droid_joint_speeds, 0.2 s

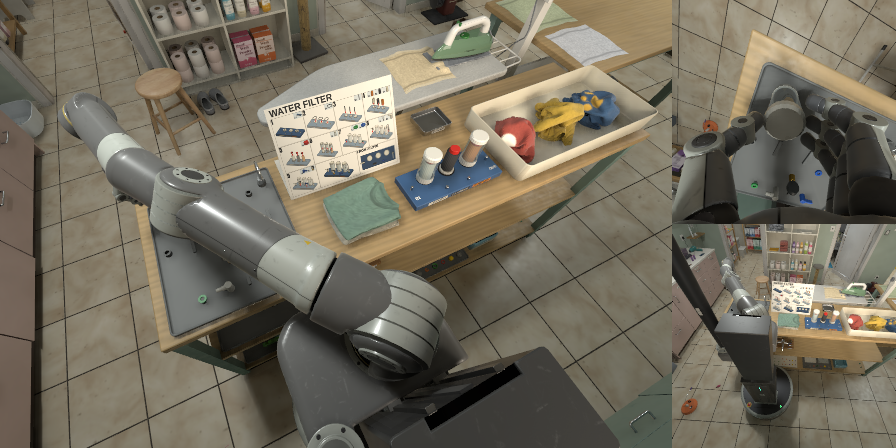R joints -39 83 -50 27 22 96 60, 739 378 129, 0 0 -100, 33 -94 0, 56, tips 0 -40 176, 30 37 178, 0 39 179, -30 37 178. Torso joints 901. Base. Head -26 60. Camera 0 128 894, 45 -22 -87, -44 -90 0

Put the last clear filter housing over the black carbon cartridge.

[-0.04, -0.09, 0.00, 0.13, -0.02, 0.01, -0.05, 0.73, 0.000, 0.025, -0.004, 0.000, -0.006, 0.000, 0.000, -0.030, -0.004, 0.000, -0.006, 0.001, 0.000, 0.000, 0.000, 0.00, 0.00, 0.00]
